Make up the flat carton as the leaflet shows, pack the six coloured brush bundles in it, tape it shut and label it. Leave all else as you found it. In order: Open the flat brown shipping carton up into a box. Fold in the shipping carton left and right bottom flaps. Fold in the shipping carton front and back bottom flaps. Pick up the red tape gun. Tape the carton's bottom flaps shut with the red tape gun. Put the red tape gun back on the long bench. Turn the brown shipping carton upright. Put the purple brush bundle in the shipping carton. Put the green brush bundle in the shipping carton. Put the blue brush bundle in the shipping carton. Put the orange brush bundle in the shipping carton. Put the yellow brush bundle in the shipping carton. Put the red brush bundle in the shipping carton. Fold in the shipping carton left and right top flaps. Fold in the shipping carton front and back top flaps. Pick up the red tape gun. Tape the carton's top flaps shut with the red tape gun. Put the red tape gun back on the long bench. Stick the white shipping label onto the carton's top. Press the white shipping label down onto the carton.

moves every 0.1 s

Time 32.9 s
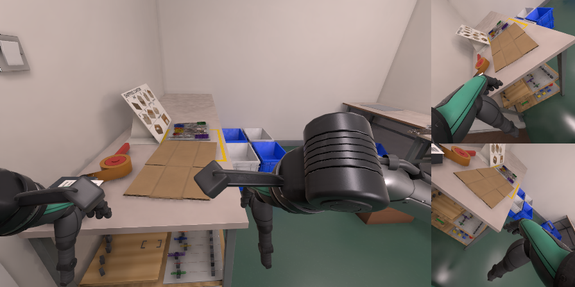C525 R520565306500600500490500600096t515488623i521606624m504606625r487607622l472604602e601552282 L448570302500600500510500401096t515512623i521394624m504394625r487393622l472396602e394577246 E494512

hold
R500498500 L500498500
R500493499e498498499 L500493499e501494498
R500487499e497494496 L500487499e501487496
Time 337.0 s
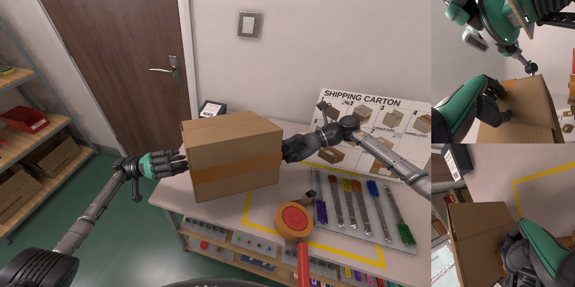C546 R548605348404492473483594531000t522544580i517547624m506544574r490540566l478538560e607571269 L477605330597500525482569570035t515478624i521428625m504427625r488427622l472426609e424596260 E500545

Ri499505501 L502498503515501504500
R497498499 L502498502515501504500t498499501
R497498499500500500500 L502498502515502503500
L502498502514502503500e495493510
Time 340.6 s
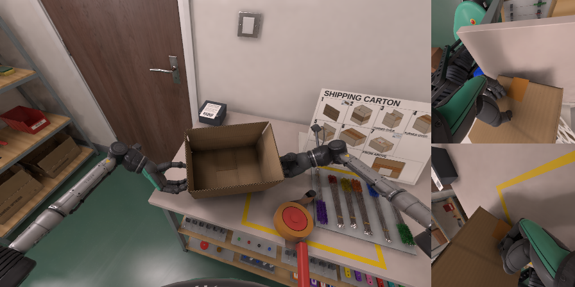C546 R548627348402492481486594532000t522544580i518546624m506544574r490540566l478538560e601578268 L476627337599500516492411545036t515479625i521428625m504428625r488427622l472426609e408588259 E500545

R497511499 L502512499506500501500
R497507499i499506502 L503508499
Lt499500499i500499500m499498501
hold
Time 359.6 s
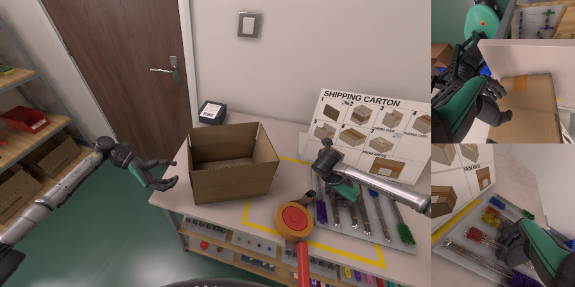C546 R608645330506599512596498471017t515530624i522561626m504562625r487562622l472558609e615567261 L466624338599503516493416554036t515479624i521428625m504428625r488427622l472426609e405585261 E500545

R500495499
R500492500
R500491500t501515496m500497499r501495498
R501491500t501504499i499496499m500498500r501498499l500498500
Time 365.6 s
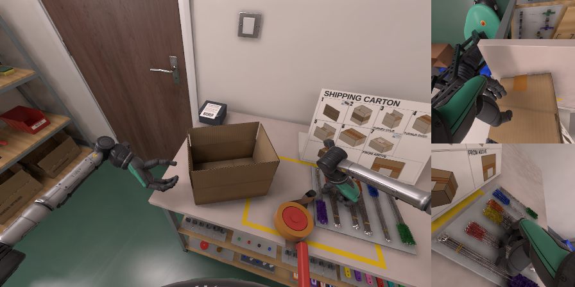C546 R609649329495600502596505473005t517531605i518559609m506543575r490540566l479539560e615567262 L466624338599503516493416554036t515479624i521428625m504428625r488427622l472426609e405585261 E500545

Rt501504502
Rt501503502
Rt501503502
hold
Rt501502502
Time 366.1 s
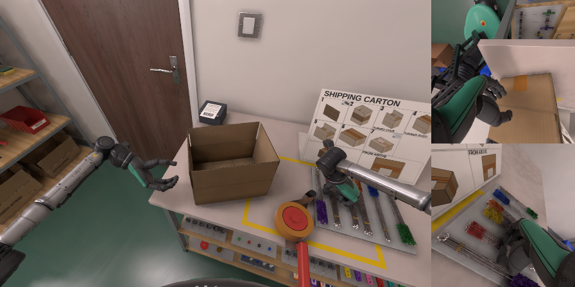C546 R609649329495600502596505473001t517535604i518560608m506543575r490540566l479539560e615567262 L466624338599503516493416554036t515479624i521428625m504428625r488427622l472426609e405585261 E500545

R502502498
R501498498
R501494499t500501502
R501491500t500502501
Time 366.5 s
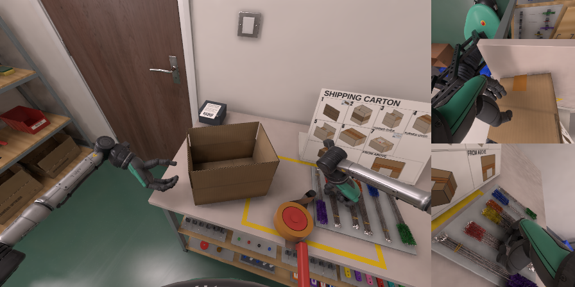C546 R608648328496600502596505473000t518537606i518560608m506543575r490540566l479539560e615567261 L466624338599503516493416554036t515479624i521428625m504428625r488427622l472426609e405585261 E500545

R500489501
R499490500t500502500
R499490500
R500491499t500503500
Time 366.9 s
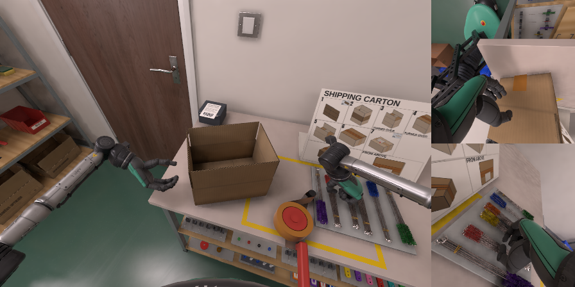C546 R608644328496600502596504473000t518539606i518560608m506543575r490540566l479539560e616565261 L466624338599503516493416554036t515479624i521428625m504428625r488427622l472426609e405585261 E500545

hold
R500498500t500503500
Rt500498500i500499500
Rt500500499i500497499m500500498r500500499l500500499
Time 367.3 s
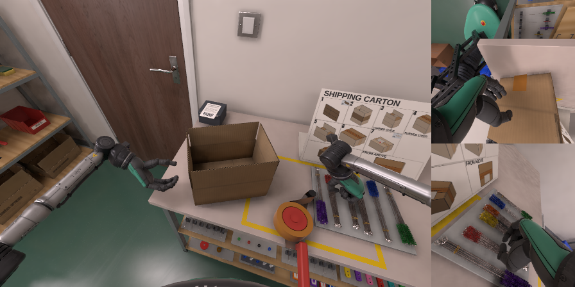C546 R608643328496600502596504473000t518541606i518559608m506543575r490540566l479539560e616564260 L466624338599503516493416554036t515479624i521428625m504428625r488427622l472426609e405585261 E500545

R499499500t499502500i500497500m500500499r500501500l500499500
R497494501t500503500i501495500r500501500l500499500
R494490501m500500501r500500501l500500501
R493487502i500495500
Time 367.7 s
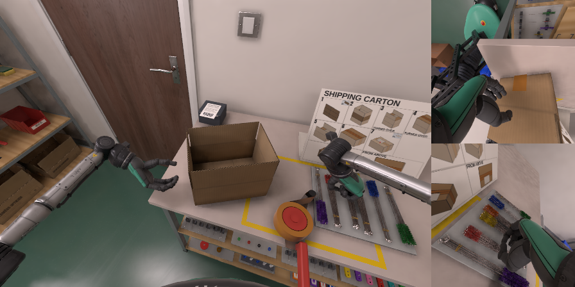C546 R607640328496600502596505473000t518543606i519555608m506543574r490540566l479539560e616564261 L466624338599503516493416554036t515479624i521428625m504428625r488427622l472426609e405585261 E500545

R493488502t500499500i500499500l500501500
Rt500502498i500497498m500500499r500500499l500500499
R499498501t501506497i501495497m500500497r500500497l501500497
Rt501506497l501500497
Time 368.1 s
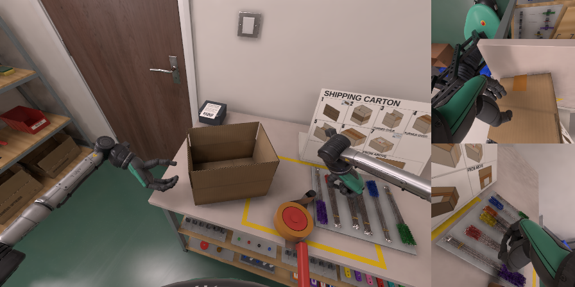C546 R605637329496600502596504473000t518543606i519554608m506543572r490540565l479539558e616563261 L466624338599503516493416554036t515479624i521428625m504428625r488427622l472426609e405585261 E500545

Rm500500497r500500497
Rm500500498r500500498l501500498
Rt501500503i500501505m500500502r500500499
Rt500483515i497519516m499504525r500497514l502497505
Rt498462519i498539517m497525547r498511544l502499528
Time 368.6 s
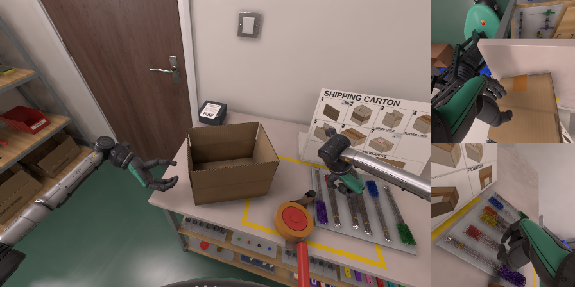C546 R605637329496600502596504473003t518535616i517564620m506543585r490537570l480537559e616563261 L466624338599503516493416554036t515479624i521428625m504428625r488427622l472426609e405585261 E500545

Rt496451513i499545510m496549549r496547558l497522549
Rt498464504i504533501m499559530r496566543l491559542
Rt500481498i505515497r499555516l491565518
Rt500491498i504505499m501518500
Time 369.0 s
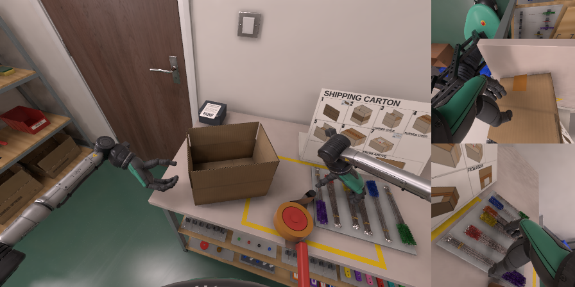C546 R605638329496600502596505473096t516492624i520604624m504603626r487601623l472594607e616563261 L466624338599503516493416554036t515479624i521428625m504428625r488427622l472426609e405585261 E500545

Rm500506499r501510498l500515495
Rl501503498
R499499500t500507501i500492501m500497500r500498499l500494503
R496499500501500499500t500511501i500486501m500490500r500491500l500494503
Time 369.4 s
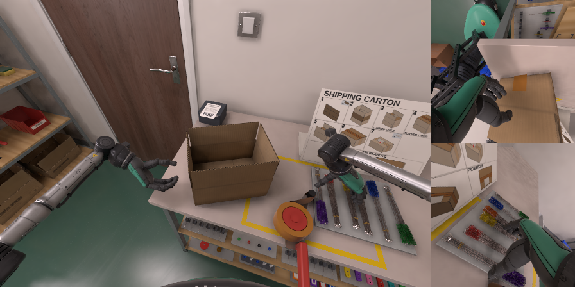C546 R605637329496600502596504473095t515492624i521601625m504604625r487604622l472599605e616563261 L466624338599503516493416554036t515479624i521428625m504428625r488427622l472426609e405585261 E500545

R493499501503501498500t500513501i500485501m500488500r500488500l500494503
R492500502503501497500t500512500i500488500m500488500r500488500l500492503
R493500502503501497500t500512500i500488500m500488500r500488500l500488503
R494501502503500497500t500513500i500488500m500488500r500488500l500485502
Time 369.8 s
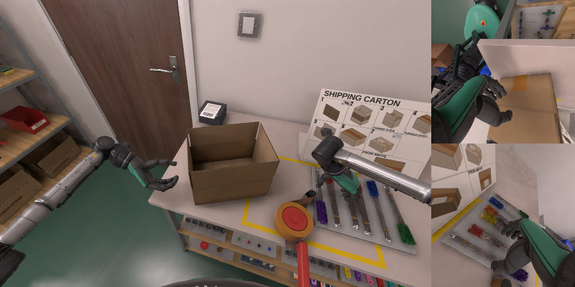C546 R602637330500600506596502472063t515507624i521584625m504588625r487588622l472587609e615565262 L466624338599503516493416554036t515479624i521428625m504428625r488427622l472426609e405585261 E500545

R494501502503501497500t500513500i500488500m500488500r500488500l500486501
R493501501503501498500t500511500i500488500m500488500r500488500l500489500
R493500501503501498500t500509500i500488500m500488500r500488500l500489500
R494501501502500497500t500509500i500495500m500488500r500488500l500496500e498498505
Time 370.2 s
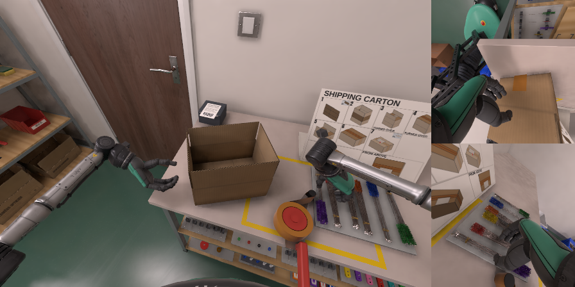C546 R600638331503599510596500471035t515521624i521569626m504573625r487573622l472571609e614566263 L466624338599503516493416554036t515479624i521428625m504428625r488427622l472426609e405585261 E500545

R494501502502500498500t500508500i500495500m500495500r500495500l500496500
R495503502t500503500i500498500m500495500r500495500
R495505501t500499500i500499500m500499500r500498500
R496506501t500504499i500497499m500497499
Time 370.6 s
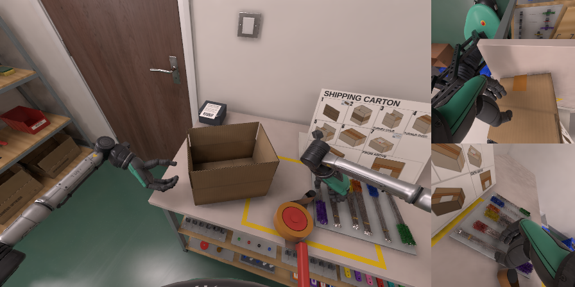C546 R598639332505599512596499471027t515525625i521567625m504567625r487567622l472569609e613566265 L466624338599503516493416554036t515479624i521428625m504428625r488427622l472426609e405585261 E500545

R497505501t500502500i500499500m500499500
Rt500504499i500498499
R499501500t501507499i500497500m500498500
R500500500t500499500i500501500m500499500
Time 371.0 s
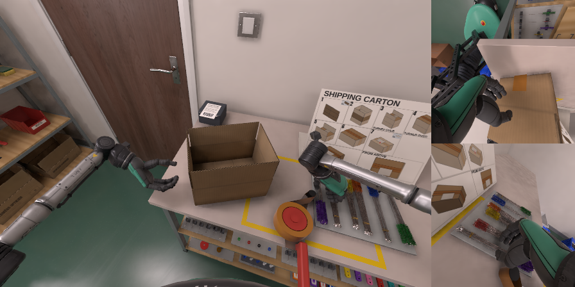C546 R597641332505599512596499471018t516531624i521564625m504565625r487567622l472569609e612567265 L466624338599503516493416554036t515479624i521428625m504428625r488427622l472426609e405585261 E500545

Rt500498501m500501500
Rm500501500
hold
R499501500
R499504500
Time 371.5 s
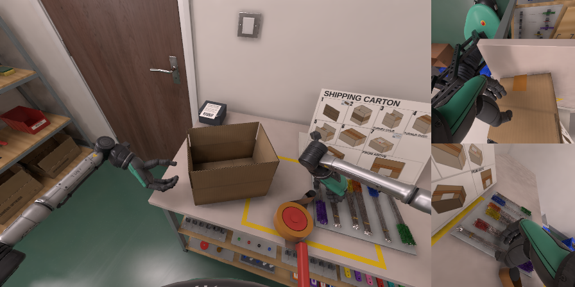C546 R597641332505599512596499471023t515527625i521566625m504566625r487567622l472569609e612567265 L466624338599503516493416554036t515479624i521428625m504428625r488427622l472426609e405585261 E500545

R499506499
R500506499
R500505499
R500505499
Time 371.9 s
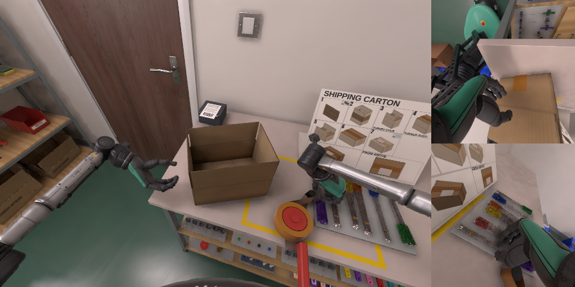C546 R597643332505599512596499471023t515527625i521566625m504566625r487567622l472569609e611568265 L466624338599503516493416554036t515479624i521428625m504428625r488427622l472426609e405585261 E500545

R499505499
R499506500
R500504500500500499500
R500502500
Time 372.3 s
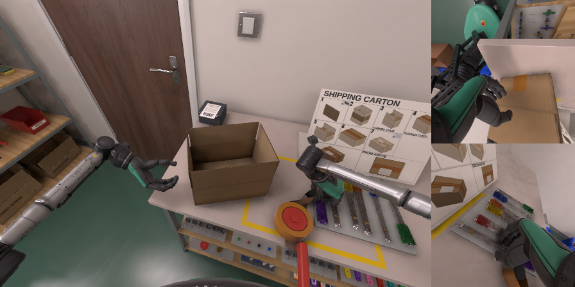C546 R597645331505599512596499471023t515527625i521566625m504566625r487567622l472569609e611569266 L466624338599503516493416554036t515479624i521428625m504428625r488427622l472426609e405585261 E500545

hold
hold
Rt500505499i500498500m500497500r500496500l500496500
Rt500506499i500496500m500496500r500495500l500494500
Rt500506500m500496500r500495500
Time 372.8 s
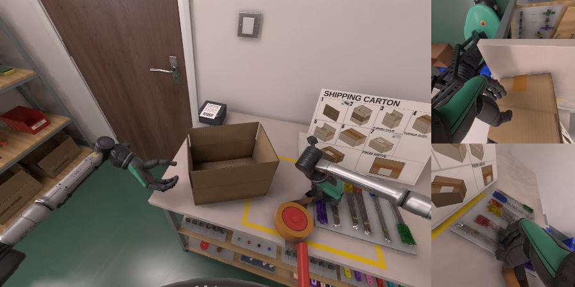C546 R597645332506599512596498471018t515531624i521564625m504564625r487564622l472566609e610569266 L466624338599503516493416554036t515479624i521428625m504428625r488427622l472426609e405585261 E500545

Ri500496500m500496500r500495500l501494500
Rt500503500i500496500m500496500r500495500l501494500
Rt500498500i500501500m500496500r500494500l500496500
Rm500496500r500494500l500500499
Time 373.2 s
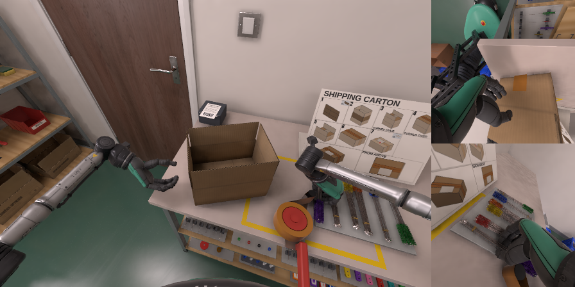C546 R597645332505599512596498471014t516532625i521561626m504560625r487558622l472560610e611569266 L466624338599503516493416554036t515479624i521428625m504428625r488427622l472426609e405585261 E500545

Rt500507498i500497499m500501500r500498500l500499500
Rt500515496i500493498m500500499l500499500
R500500500t501521494i499490498m500499499l500499500
R500496499t501518494m500497499r500497499l501498499
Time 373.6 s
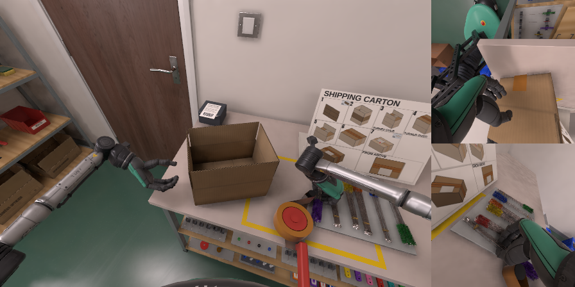C546 R597646331505599512596498471011t516534624i521562625m504560625r487557622l472559609e611569266 L466624338599503516493416554036t515479624i521428625m504428625r488427622l472426609e405585261 E500545

R500493499i499490497r501496498
R501491500t500515495i500489496m500495498r501495498l500499500
R501491500r501497498
R501490500m500496498r500497499
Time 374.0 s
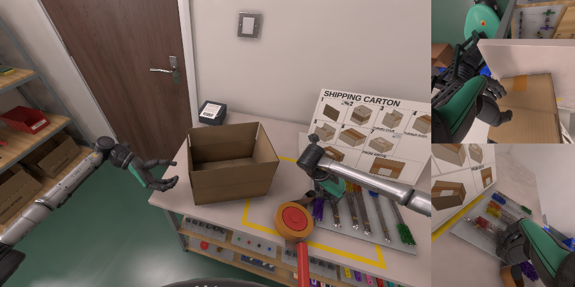C546 R597642331506599512596498471011t516534624i521562625m504559625r488556622l472558609e612568265 L466624338599503516493416554036t515479624i521428625m504428625r488427622l472426609e405585261 E500545

R500490499e505492502
R499490499
R499491500e504492503
R499494500
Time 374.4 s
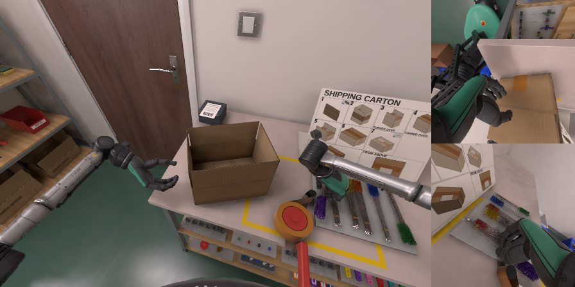C546 R596638331505599512596498471011t516534624i521562625m504559625r487556622l472558609e613564266 L466624338599503517493416554036t515479624i521428625m504428625r488427622l472426609e405585261 E500545

hold
hold
R500498500
R500485500500501501500
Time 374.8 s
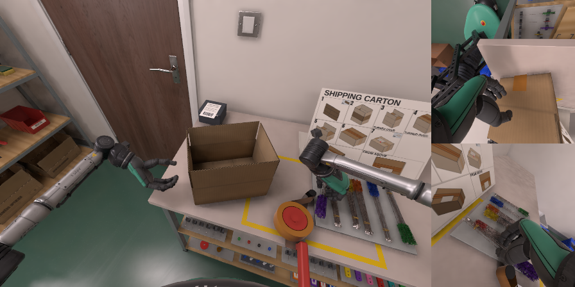C546 R596637331505599512596498471011t516534624i521562625m504559625r487556622l472558609e614564266 L466624338599503516493416554036t515479624i521428625m504428625r488427622l472426609e405585261 E500545

R500471500501502501500
R499463500502504502500
R496463502503506503500
R491463504503509504500e503486505
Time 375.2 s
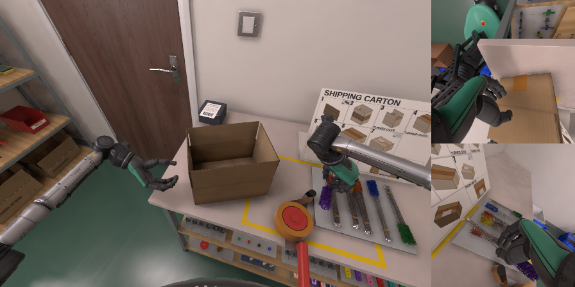C546 R595622332503599515593503464011t516534624i521562625m504559625r487556622l472558609e616559265 L466624338599503516493416554036t515479624i521428625m504428625r488427622l472426609e405585261 E500545

R486464505504510504500t499516494m501497499l500499500e501483511
R483465507504511505500e499481513
R481467507504511505500e497483514
R478466508505512505500e495483516
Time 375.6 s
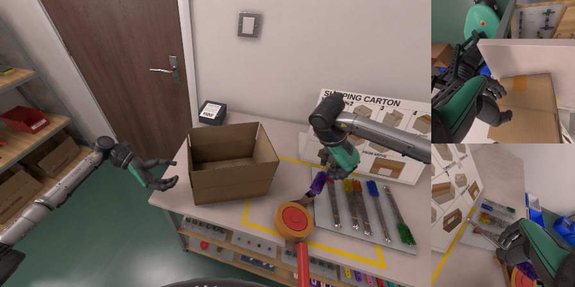C546 R588608334499598521586511450011t516534624i521561625m504559625r487556622l472558609e616552270 L466624338599503516493416554036t515479624i521428625m504428625r488427622l472426609e405585261 E500545

R476468508505512505500e494482517
R475467509505512506500e493479518
R476467509504511506500e493477517
R474471509504511505500e491481517
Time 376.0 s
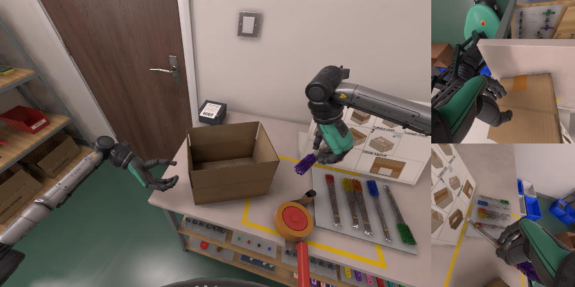C546 R577594338496596528575522438011t516534624i521561625m504559625r487556622l472558609e614543277 L466624338599503517493416554036t515479624i521428625m504428625r488427622l472426609e405584261 E500545

R473475509505512505500e489483517
R471482509505511505500e488484516
R471489509504511505500e487484515
R469493510504509505500e485483516
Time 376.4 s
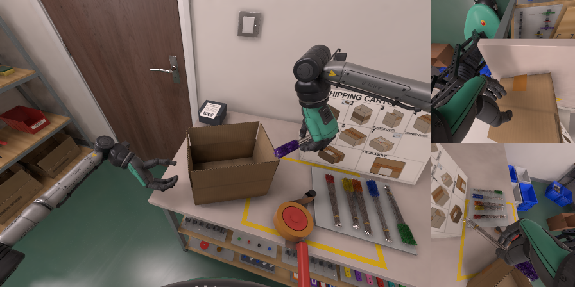C546 R565588342495593535562530428011t516534624i521561625m504559625r487556622l472558609e609537284 L466624338599503516493416554036t515479624i521428625m504428625r488427622l472426609e405585261 E500545

R469496510504508504500e484483516
R467497510503508504500e481484517
R466497511503508504500
R464497512503507504500
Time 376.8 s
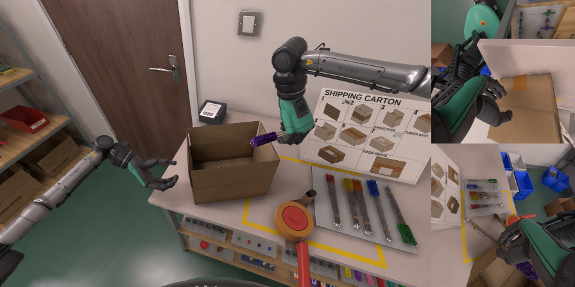C546 R551586347495591540552537423011t516534624i521561625m504559625r487555622l472558609e601530291 L466624338599503517493416554036t515479624i521428625m504428625r488427622l472426609e405585260 E500545

R464499512503507504500e476498516
R463498513504508504500t498516495l501499500
R463498513504508504500
R462500513504507504500
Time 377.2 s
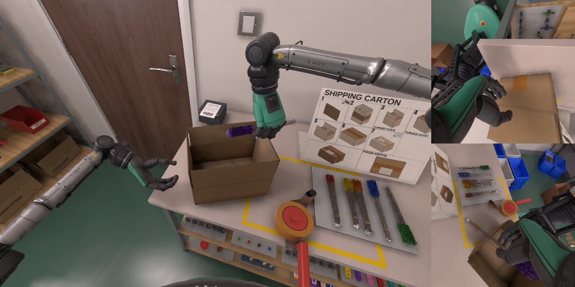C546 R536585353495589545541543420011t515534624i521561625m504559625r487556622l473557609e590530297 L466624338599503517493416554036t515479624i521428625m504428625r488427622l472426609e405585261 E500545

R463501513504507503500
R463501513503507503500
R464503512503506503500
R465508512503505503500
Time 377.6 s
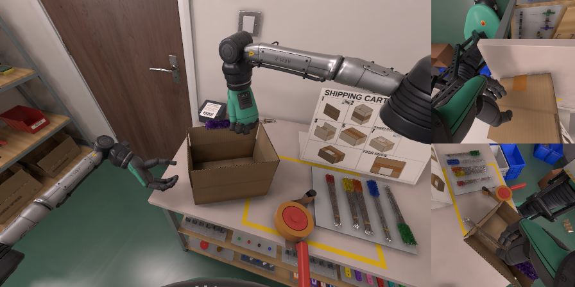C546 R520587358496587549531548418011t515534625i521561625m504559625r487556622l473557609e577531302 L466624338599503517493416554036t515479624i521428625m504428625r488427622l472426609e405585261 E500545

R469512512503504502500
R481509508
hold
hold
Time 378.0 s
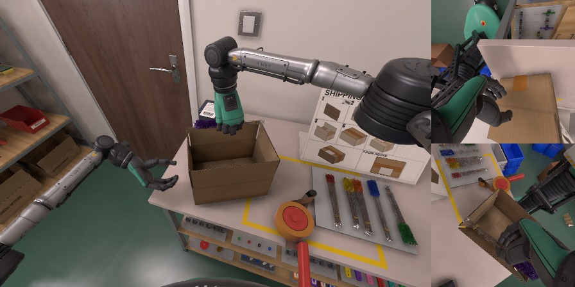C546 R514590361496586551528550418011t515534625i521561625m504559625r487556622l473557609e568533304 L466624338599503516493416554036t515479624i521428625m504428625r488427622l472426609e405585260 E500545

R501500499500500501500
R499501499500500500500
R494505500502501496500
R489510501503503492500
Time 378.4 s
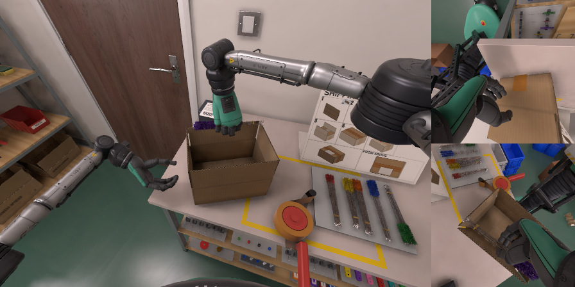C546 R512591361500585553529550419011t515534625i521561625m504559625r487556622l473557609e567533304 L465624338599503516494416554036t515479624i521428625m504428625r488427622l472426609e404585261 E500545

R490517500502502493500
R496525500501501497500
R500533500
R502538500m500498499r501498499l499499500
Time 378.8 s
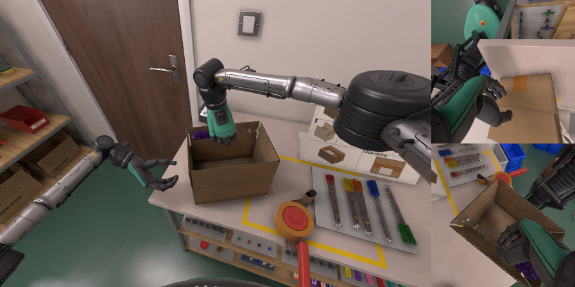C546 R511603361504584554530550419011t515534625i521561625m504559625r487556622l473557609e562537305 L466624338599503516493416554036t515479624i521428625m504428625r488427622l472426609e405585261 E500545

R501541501
R499542500
R498541500
R499540500
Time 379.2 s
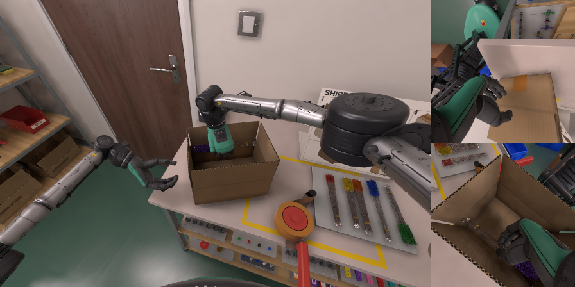C546 R511620362504584553530550419011t515534625i521561625m504559625r488556622l472557610e558546304 L466624338599503517493416554036t515479624i521428625m504428625r488427622l472426609e405585261 E500545

R499540500
R500539499
R501534500
R501527501
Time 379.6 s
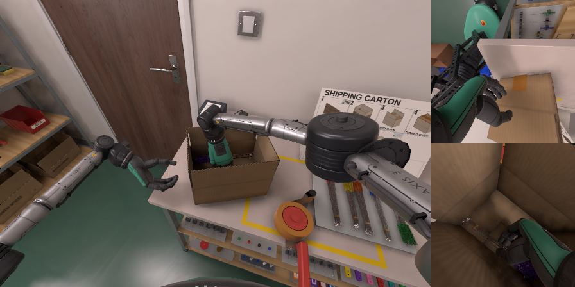C546 R511635362504584553530550419011t515534625i521561625m504559625r488556622l472557610e553553302 L466624338599503517494416554036t515479624i521428625m504428625r488427622l472426609e405585261 E500545

R500520501
R500515500
R500511500
R500508500
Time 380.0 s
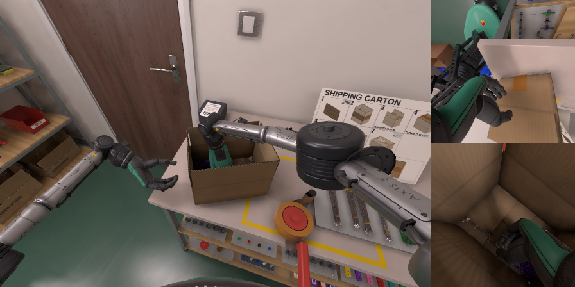C546 R511642362504584554530550419011t515534625i521561625m504559625r488556622l472557610e549557300 L466624338599503516493416554036t515479624i521428625m504428625r488427622l472426609e405585261 E500545

hold
hold
hold
R500502500
R501504500
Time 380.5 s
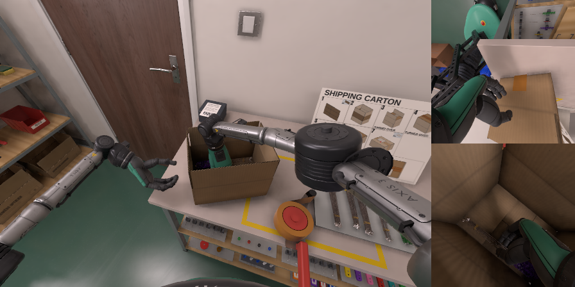C546 R511643362504584554530550419011t515534625i521561625m504559625r488556622l472557610e548558300 L466624338599503516493416554036t515479624i521428625m504428625r488427622l472426609e405585261 E500545

hold
Rt500516494l501500499
hold
hold
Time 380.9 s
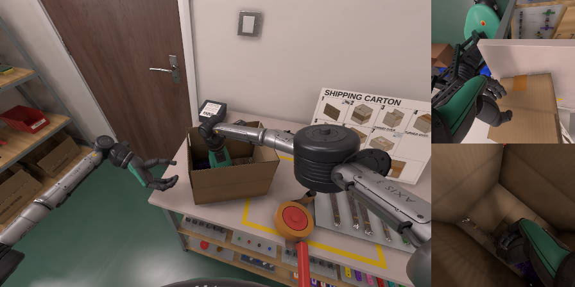C546 R511643362504584554530550419011t516534624i521561625m504559625r488556622l473558609e548558300 L466624338599503516493416554036t515479624i521428625m504428625r488427622l472426609e405585261 E500545

Rt500508498i500495499m500499500r500499500l500499500
Rt500500501i500499500m500499500r500499500l499500501
Rt500499500i500501500m500501500r500501500l499501501
Rt500499500i500502500m500502500r500502500l500502500
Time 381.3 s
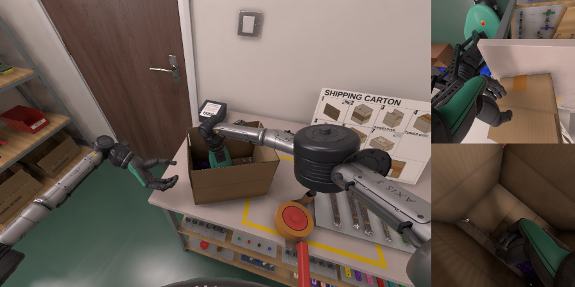C546 R511643362504584554530550419014t516532625i521562626m504559625r488556622l472558610e548558300 L466624338599503516493416554036t515479624i521428625m504428625r488427622l472426609e405585261 E500545

Rt500499499i500503500m500503500r500503500l500503500
Rt500498500i500503500m500503500r500503500l500503500
Rt500494500i500505500m500505500r500509500l500508500
Ri500503500m500505500r500509500l500508500
